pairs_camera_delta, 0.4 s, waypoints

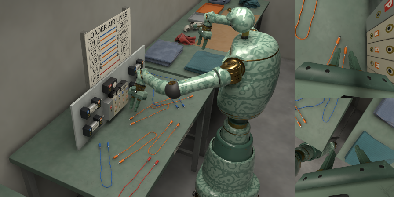R 385 -381 2333, -21 84 50, -32 -54 78, 62. L -87 60 1943, -29 93 21, -77 -36 53, 26. Base. Camera 1234, 1 -82 -57

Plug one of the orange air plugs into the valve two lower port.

R: position x=+1 y=+0 z=+0 rotation rx=+0.0 ry=+0.1 rz=-0.1 grip=-16 | L: position x=-6 y=+6 z=+4 rotation rx=+0.5 ry=-1.9 rz=-0.7 | base forward=+0 left=+0 turn_left=+0.0
